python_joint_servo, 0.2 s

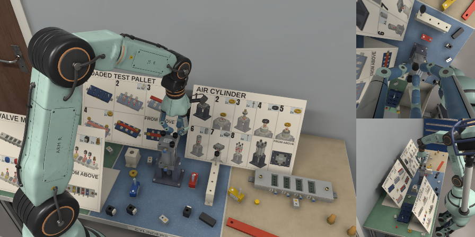R joints 30 12 105 4 56 157, 387 -221 243, 1 -2 -100, -99 15 -1, 21, tips 0 -19 146, 17 9 146, -15 9 146. Torso joints 283. Base. Camera -355 -417 979, 72 18 -67, 25 -97 0
arm.servo_j([0.520, 0.202, 1.837, 0.069, 0.975, 2.734])
arm.gripper.move(0.021)
arm.move_thumb(0.000, -0.019, 0.146)
arm.move_index(0.017, 0.009, 0.146)
arm.move_middle(-0.015, 0.009, 0.146)
torso.move(0.283)
base.move(0.000, 0.000, 0.000)

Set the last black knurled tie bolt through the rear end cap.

arm.servo_j([0.543, 0.193, 1.843, 0.070, 0.933, 2.561])
arm.gripper.move(0.030)
arm.move_thumb(0.000, -0.023, 0.146)
arm.move_index(0.020, 0.011, 0.146)
arm.move_middle(-0.020, 0.012, 0.147)
